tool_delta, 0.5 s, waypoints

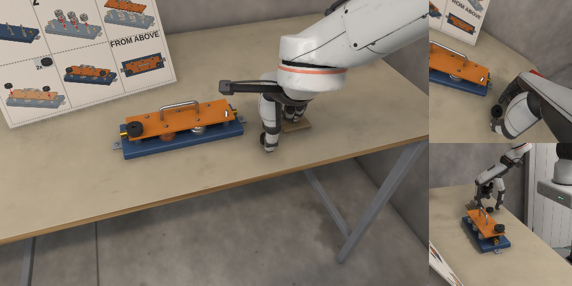R 116 478 492, 1 100 -1, 5 1 100, 27, tips 21 33 177, 22 100 178, 9 62 105, -14 57 94, -31 56 84. Camera 507, 0 72 70, 100 0 0

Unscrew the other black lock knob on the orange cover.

R505500432500500515501t500500500i500499500m500500500l500500501
